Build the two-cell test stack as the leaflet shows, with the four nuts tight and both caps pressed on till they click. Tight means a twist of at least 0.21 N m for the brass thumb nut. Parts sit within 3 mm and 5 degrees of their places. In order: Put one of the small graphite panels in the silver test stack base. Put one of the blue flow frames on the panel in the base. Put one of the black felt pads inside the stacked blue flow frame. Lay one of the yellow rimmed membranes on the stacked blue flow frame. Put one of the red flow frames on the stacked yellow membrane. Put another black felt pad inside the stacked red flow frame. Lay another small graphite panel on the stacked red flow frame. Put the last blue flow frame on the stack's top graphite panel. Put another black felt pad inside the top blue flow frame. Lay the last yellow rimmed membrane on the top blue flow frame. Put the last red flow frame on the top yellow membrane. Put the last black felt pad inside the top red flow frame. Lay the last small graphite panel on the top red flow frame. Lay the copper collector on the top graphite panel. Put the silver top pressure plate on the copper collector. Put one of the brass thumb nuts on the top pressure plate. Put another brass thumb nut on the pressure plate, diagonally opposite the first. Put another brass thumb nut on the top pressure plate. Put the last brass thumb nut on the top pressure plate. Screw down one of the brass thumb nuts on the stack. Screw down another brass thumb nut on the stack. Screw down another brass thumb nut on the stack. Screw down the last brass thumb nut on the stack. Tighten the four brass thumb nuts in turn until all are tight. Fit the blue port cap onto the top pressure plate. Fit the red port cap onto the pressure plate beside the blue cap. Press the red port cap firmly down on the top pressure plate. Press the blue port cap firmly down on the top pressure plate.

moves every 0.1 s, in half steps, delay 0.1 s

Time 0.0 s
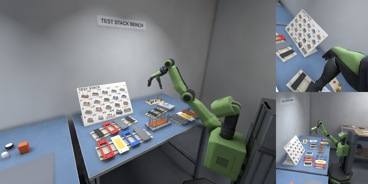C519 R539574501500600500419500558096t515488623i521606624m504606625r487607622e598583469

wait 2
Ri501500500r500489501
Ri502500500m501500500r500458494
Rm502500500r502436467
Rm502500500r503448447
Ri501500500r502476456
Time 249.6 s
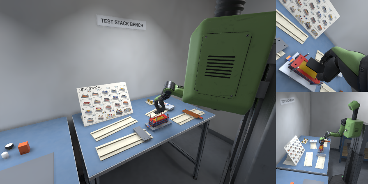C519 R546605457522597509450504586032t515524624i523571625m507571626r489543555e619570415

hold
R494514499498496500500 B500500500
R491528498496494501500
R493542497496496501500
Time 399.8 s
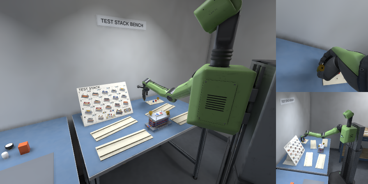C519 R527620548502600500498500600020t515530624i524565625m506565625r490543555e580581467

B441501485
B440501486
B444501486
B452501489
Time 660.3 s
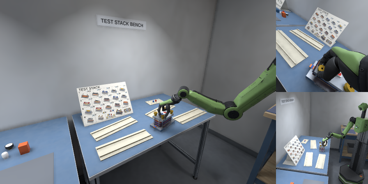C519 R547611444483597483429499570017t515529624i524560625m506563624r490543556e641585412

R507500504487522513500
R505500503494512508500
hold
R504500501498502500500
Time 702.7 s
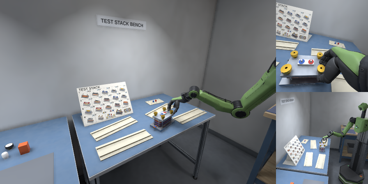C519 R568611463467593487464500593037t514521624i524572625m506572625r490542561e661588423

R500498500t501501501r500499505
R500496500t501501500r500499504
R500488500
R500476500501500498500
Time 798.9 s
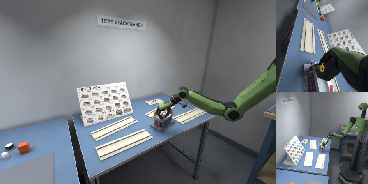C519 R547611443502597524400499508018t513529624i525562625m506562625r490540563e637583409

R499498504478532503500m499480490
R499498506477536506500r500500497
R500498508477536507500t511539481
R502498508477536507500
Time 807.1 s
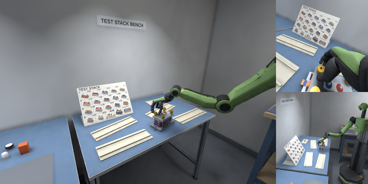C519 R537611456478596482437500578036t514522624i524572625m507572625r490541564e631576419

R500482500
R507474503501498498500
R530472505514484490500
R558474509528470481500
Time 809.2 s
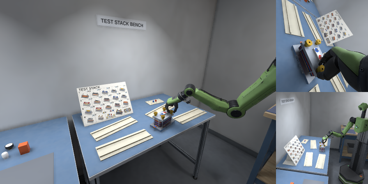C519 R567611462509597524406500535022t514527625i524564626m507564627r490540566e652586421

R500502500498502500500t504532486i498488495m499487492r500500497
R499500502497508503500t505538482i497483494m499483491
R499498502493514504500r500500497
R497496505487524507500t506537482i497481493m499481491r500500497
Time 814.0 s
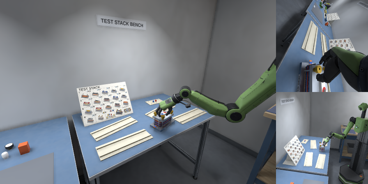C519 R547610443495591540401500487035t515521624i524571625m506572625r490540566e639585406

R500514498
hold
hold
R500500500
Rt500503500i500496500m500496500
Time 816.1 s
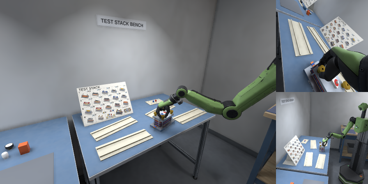C519 R547611443500600502408499540017t507530624i524559625m509563625r490541557e636583411

R504498509477540514500
R504498509477540514500t519539481m496478490
R506498509477540518500t521539480m496478489r499501499
R506498509478538520500t523538481i496482492
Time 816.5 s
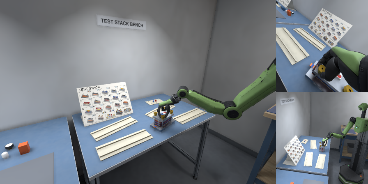C519 R547611444488598486424500565012t505532622i525560625m501559624r490542556e640584412

R505498505481532517500i495479491m505486494
R503498503487522513500
R501498504494512508500t523536481i495476489m503484492
R498498500
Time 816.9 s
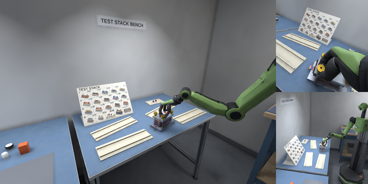C519 R548611445476595480436500577013t508533623i520563626m507559624r489543556e643586412

hold
hold
R494498493t515528489i502479492m499489495
Rt506510497i501493498m499496498
Rt500499500i499501500m500501500
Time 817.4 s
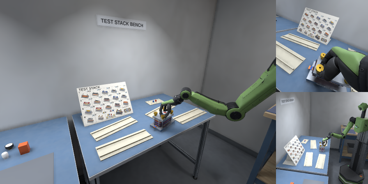C519 R548611445476595480436500577014t509532623i519563626m507558624r489543556e643586412

Rt500498500i499502500m500502500
R494498493t502497500i499503500m501503500
Rt503497500i499504500m501503500
R497500497t507491501i501508499m501511500r500498504
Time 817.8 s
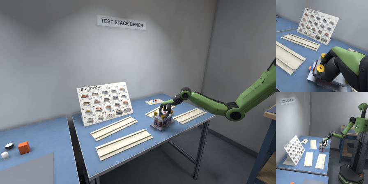C519 R548611444476595480436500577022t507527623i518567626m506562624r489543556e643586412

Rt509491501i502506499m500512500r500499505
R500500498500500500500t508493501m500512501r501499505
Rt503499501i503500500m500504501r501499506
Ri503500500m500499501
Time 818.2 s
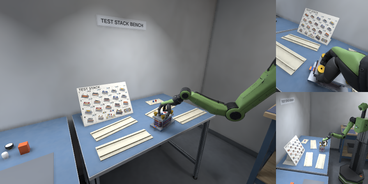C519 R547611444475595480436500577039t516519624i521572625m507575625r490541562e643586412

R501498498r500499504
R500494498
R500484500i501500500
R502474501504498499500
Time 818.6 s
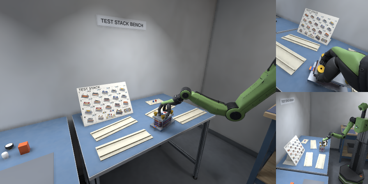C519 R548609444475595480436500577036t515521624i523572625m507572625r490540566e643586412

R515472513517484492500
R528476524529472483500
R536484531536464479500
R540494532540460478500
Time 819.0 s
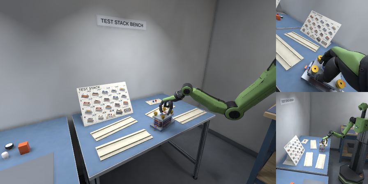C519 R553605449487599494423494564036t515521624i524572625m507572625r490540566e644585415

R540500532540458476500
R540500532540458476500
R539500534540460476500
R539506534537462475500
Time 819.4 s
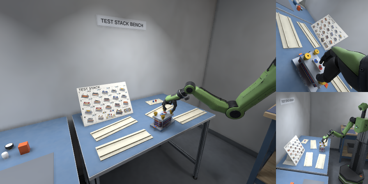C519 R563605457502597523406494534036t515521624i524572625m507572625r490540566e649586419

R528518524526470481500
R518532514516482488500
R508532508507492494500
R501524504
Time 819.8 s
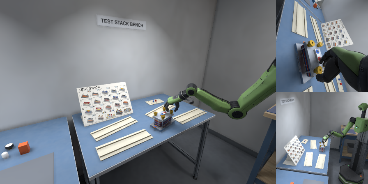C519 R567610462507593537402500519036t515521624i524572625m507572625r490540566e653587420

R500512500
hold
hold
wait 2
Rt500504500i500497500m500496500
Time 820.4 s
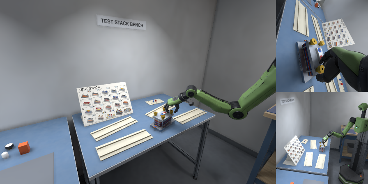C519 R567611462507593537402500519036t515521624i524571625m507572625r490540566e654588419

R498502499498502500500t500512500i500489500m500488500
Ri500489500m500488500
R500500500t500512500i500489500m500489500
R500500500500502500500t501510497i499499499m499497498
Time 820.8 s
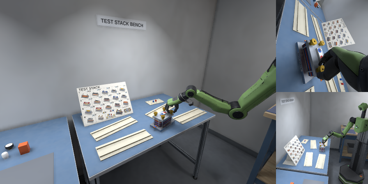C519 R567611462507593536402500520021t515527626i524562626m507564627r490540566e653587419

R500500502498504499500t502525490i498492496m499490494r500500497
R500500502494508499500t504538481i497486492m499484489
R499498502490514502500i497484493m499482490r500500497
R497496505485524506500t505538482i497481493m499479490r500500497
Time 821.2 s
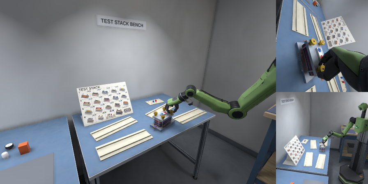C519 R567612462509595531403501526018t514530624i524562624m506564625r490540563e652587420

R497496507480534509500i497482494
R500494508476540512500t507538482r500500497
R500496508476542512500r500501497
R502496510478542513500t511539481m498480491
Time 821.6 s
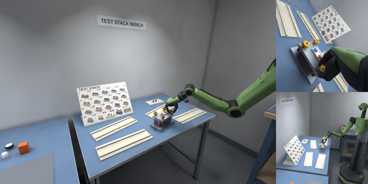C519 R567612462508599512414500551018t509529624i524560624m507564624r490541559e651586422

R504496509479542515500
R504496509479542517500t515539481r500501498
R506496509482542519500
R506496509482540521500
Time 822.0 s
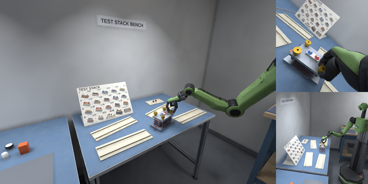C519 R567612462496600497433500574016t507531623i524561625m505563624r490542557e653586423

R508498506483540523500t518538481i497483493r500501499
R508498506484540526500
R508498506484538528500
R507498504487528524500t520538481i496482492m500480491
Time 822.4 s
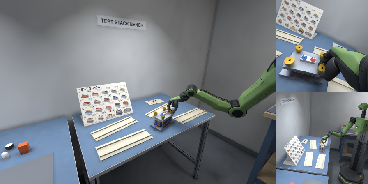C519 R568612462476596488456500590016t507531623i525561625m505564625r490543556e658587423

R505500503492520518500
R503500503495512512500
Rt521538481i495481491m498479490
hold
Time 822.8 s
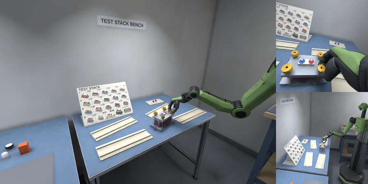C519 R568611463467593487464500593016t507532623i525561625m506564625r490543556e661588423

Rt522538480
Rt516530489i497485494m501485494
Rt505510497i499494498m502496498
Rt498499500i500499500m501503501
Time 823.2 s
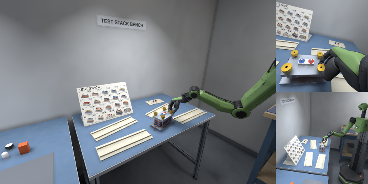C519 R568612463467593487464500593016t509532623i525563625m504561624r490543556e661588423

Rt498497500i499501500m501504501
Rt499497500i499502500m501505500
R498498500t500496500i499504500m501505500
Rt505491501i500508500m501509500r500498504
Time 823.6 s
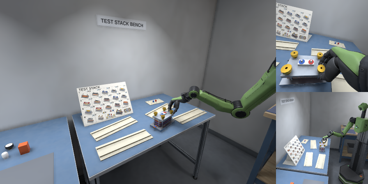C519 R568611463466593487464500593024t506527623i525565625m505567625r490543556e661588423

Rt508491501i500507500m501505500r500497506
Rt507495501i499504500r500497507
Rt504500500m501500500r500499506
hold
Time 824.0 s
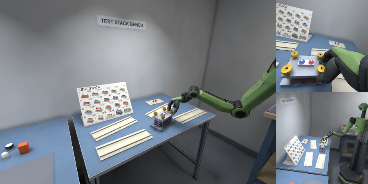C519 R568611463466593487464500593037t514520624i524572626m506572625r490540563e661588423

R502498500
R500494500r500500501
R500482500501500498500
R498472499503496495500
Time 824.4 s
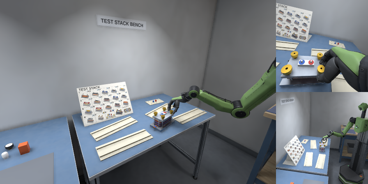C519 R568610463467593487464500593036t514521624i524571626m506572625r490540565e660588424

R487470489512478489500
R476474475521460483500
R468482469524450482500
R467492465526446481500
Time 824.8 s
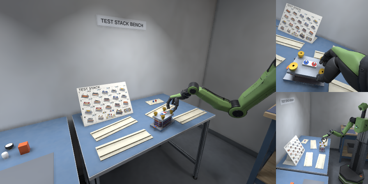C519 R564604459480598493442494581036t514521624i524571626m506572625r490540566e654587422

R467498465529446483500
R467500465529446483500
R469500464529446483500
R469500464531446482500
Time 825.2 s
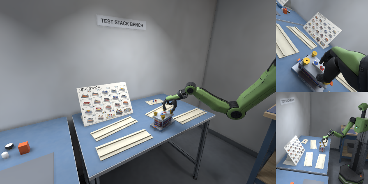C519 R558604452493599509413489549036t514521624i524571626m506572625r490540566e647586416

R467500465531446484500
R467502465531446484500
R467504467531446484500
R468508470531448484500
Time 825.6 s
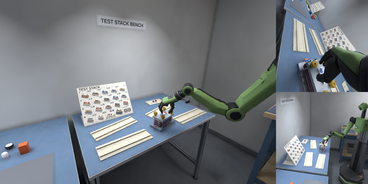C519 R551604446497595530401494508036t514521624i524571626m506572625r490540566e641585410

R476520477522462489500
R484532485513476495500
R494532493508488498500
R500524498502496500500
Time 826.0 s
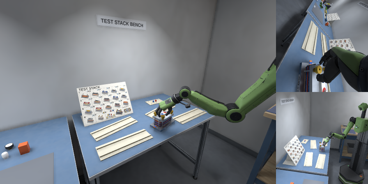C519 R547610443495591541401500487036t514521624i524571626m506572625r490540566e639585406

R500512500
hold
hold
hold
R502500500t501507501i500491500m500492500
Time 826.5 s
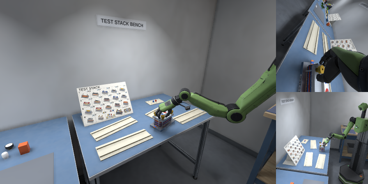C519 R547611443495591541401500487036t514521624i524571626m506572625r490540566e639585406

R502500500498502500500t501511501i500487500m500488500
Rt500511500i500487500m500488500
Rt500508500i500496500m500495500
Rt501515495i499493497m500494497r500501499
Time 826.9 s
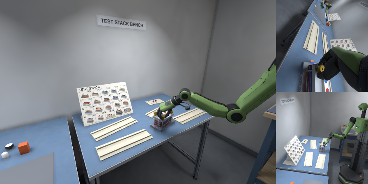C519 R547611443495592540401500488021t515527625i524562627m506564626r490540566e639585406

R502500501498502499500t503530488i497486494m499488493r500500497
R500500502494508499500t505540480i496480491m499482490
R499498502487514499500m499481490r500500497
R497496505482524500500t505539481i497478491m499479490r500500497
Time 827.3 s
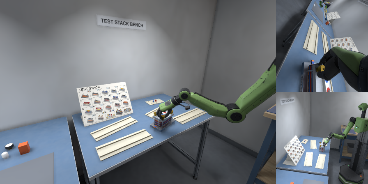C519 R548612443498593535400500493018t514530624i523562626m507564625r490540563e639585407

R497494507476532502500
R498494509472538503500t507539481i496480492r500500497
R499496506472540503500
R499496506473540506500t509540481m498480491r500501497
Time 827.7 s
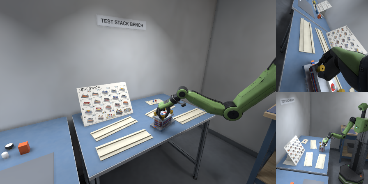C519 R547612443503599516402500520017t510530624i524560625m507564625r490540559e636583410

R500496510475540508500
R503496512476540510500t515540480i497482492r500501498
R505496513476542512500
R505496513477542514500t519540480m499479490r500501499
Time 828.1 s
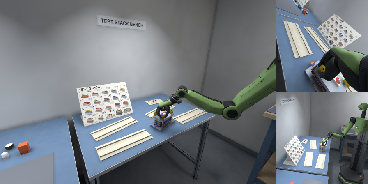C519 R547612443498600497412500547016t505531623i524558625m506564625r490541557e637583411

R507496513477540514500
R507496513477540518500t521539480m498478490r500502499
R509498510478538520500t522539480i496480491m496477489
R508498506483532516500
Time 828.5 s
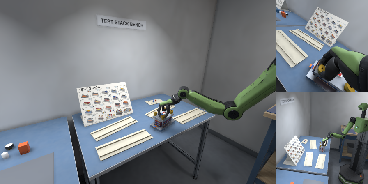C519 R547611444483597483429500570015t506532623i525560626m505563625r490543556e641585412

R505498505487522513500t523538480m500479490
R501498504494512508500i492476489m505489496
R498496500t522536481i492475488m504490496
R494496499499502502500i489474487m501488494
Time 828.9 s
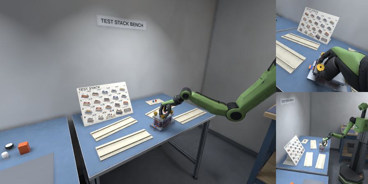C519 R549612445476595480436501577010t510534623i531561626m505558623r490543555e643586412

Rt519535482i488473486
R493496497i493472487m501489495
Rt514527489i494478491m501492496
Rt506510498i499492498m501497499
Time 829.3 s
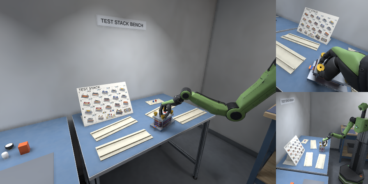C519 R548612444476595480436500577013t509533623i526563626m505558623r490543555e643586412

Rt501500500i501500500m499501500
Rt500498500i499503500m499502500
Rt501498499i500504499m499503500
Rt502497499i500505499m500504500
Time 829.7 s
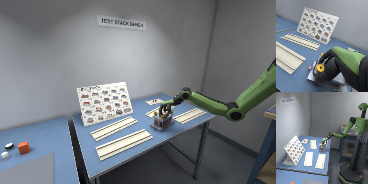C519 R548611444475595479437500577018t507529623i527565626m503560623r490543555e643586412

R500498498t506491500i499509499m501513501r500498504
R500500498t508491502i498507500m502515502r500497506
Rt508492502i497504500m503512502r500498507
Rt503498501i498500500m502502501r500499506
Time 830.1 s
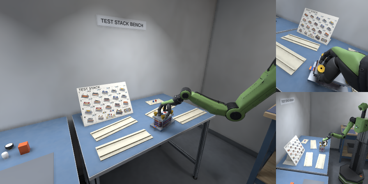C519 R548611444475595479437500577039t514520624i525573626m505575625r490541561e643586412

Rt501502500m501497500r500500505
R500496500
R500492500
R500482500
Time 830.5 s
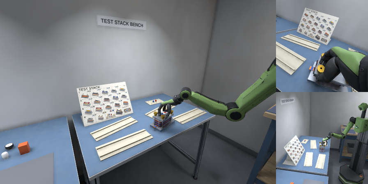C519 R548610444475595480437500577036t516521624i524572625m506572625r490541566e643586412

R504474501503498497500
R518472516516484490500
R536476532530470481500
R547486540537462475500
